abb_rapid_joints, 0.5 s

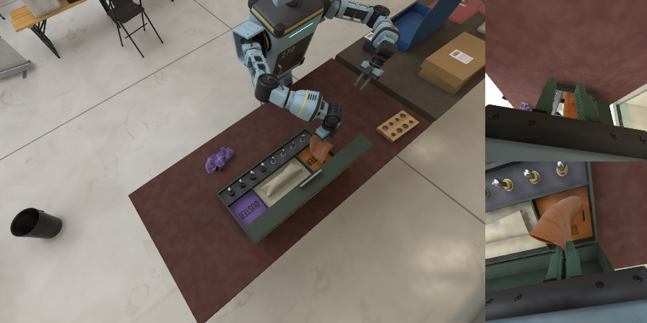R joints 111 31 -108 68 -78 80 -145, 589 -251 1015, 0 0 -100, 0 100 0, 3. L joints 84 48 -72 102 98 -73 -40, 471 158 1014, 0 -50 -87, 100 0 0, 30. Torso joints 494. Base. Camera 890 -882 2036, -40 21 -89, 61 79 -9
T_ROB_R: MoveAbsJ [111.5,31.0,-108.1,67.7,-77.9,80.0,-145.5], vmax, fine, tool0;
T_ROB_R: g_MoveTo 2.7;
T_ROB_L: MoveAbsJ [84.5,48.3,-72.0,102.2,97.6,-73.2,-40.5], vmax, fine, tool0;
T_ROB_L: g_MoveTo 30.2;
Set_torso [494.2];
Set_base [0.0,0.0,0.0];

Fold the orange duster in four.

T_ROB_R: MoveAbsJ [108.8,32.7,-108.6,67.0,-79.3,77.6,-147.7], vmax, fine, tool0;
T_ROB_R: g_MoveTo 0.1;
